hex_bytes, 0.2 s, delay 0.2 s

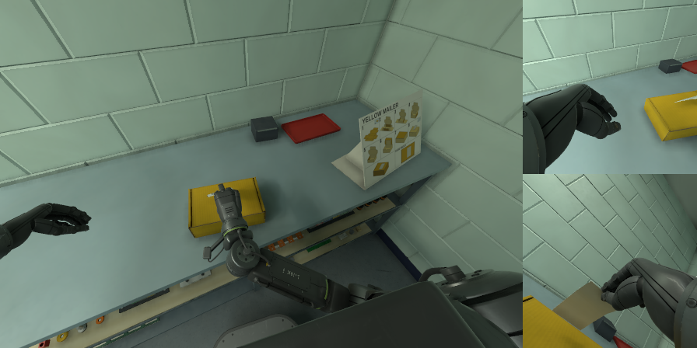R -119 467 333, -28 53 80, -17 -85 50, 0, tips 13 35 103, 20 41 105, 5 42 105, -9 36 47, -18 35 43. L -400 407 206, 52 82 24, 42 0 -91, 9, tips 13 -29 105, 17 -50 105, 4 -50 105, -11 -50 102, -23 -52 92. Base. Head -15 49. Camera 1464, 0 75 66, 100 0 0

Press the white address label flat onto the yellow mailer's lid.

7FB8007FD800800800FFF800800800800800800800800800800800800800800800805803800800800800E368008008008008008008008008008008008008008008007E08337A9800800
